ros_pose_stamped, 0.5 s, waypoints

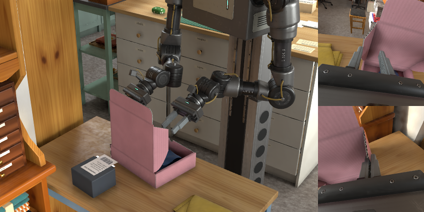R 519 -90 205, 90 -2 -43, -2 -100 0, 2. L 466 148 224, 91 6 -42, 7 -100 0, 40. Base. Camera 1425 1277 1109, -55 -68 -47, -78 63 0
right_pose: {position: {x: 0.5186, y: -0.0904, z: 0.2051}, orientation: {x: 0.847, y: -0.009, z: 0.532, w: 0.004}}
right_gripper: {position: 0.0023}
left_pose: {position: {x: 0.4656, y: 0.1477, z: 0.2245}, orientation: {x: -0.841, y: -0.031, z: -0.540, w: 0.018}}
left_gripper: {position: 0.0398}
base: {forward: 0.0000, left: 0.0000, turn_left: 0.000}

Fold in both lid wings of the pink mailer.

right_pose: {position: {x: 0.5199, y: -0.0888, z: 0.2042}, orientation: {x: 0.848, y: -0.009, z: 0.530, w: 0.006}}
right_gripper: {position: 0.0000}
left_pose: {position: {x: 0.4639, y: 0.1806, z: 0.2165}, orientation: {x: -0.828, y: 0.116, z: -0.542, w: -0.082}}
